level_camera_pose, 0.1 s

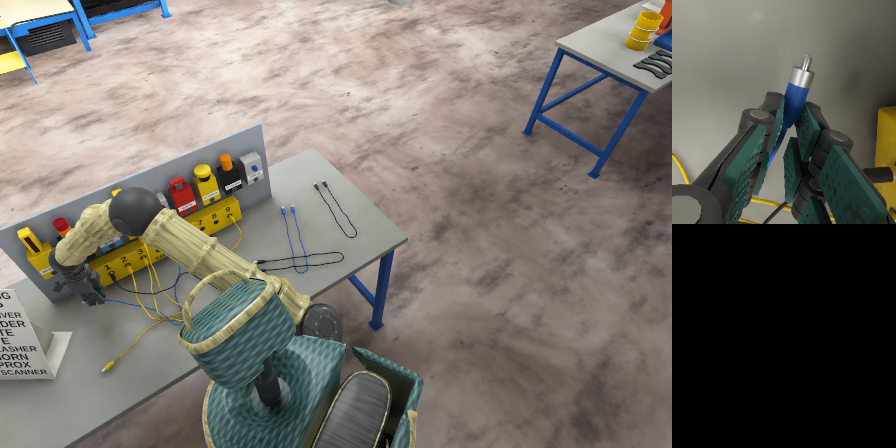R -805 1329 787, 0 100 0, -22 0 98, 13. Base. Camera 1433, 1 76 65, 100 -1 0
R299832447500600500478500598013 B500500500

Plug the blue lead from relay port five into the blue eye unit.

R299827447500600500478500598000
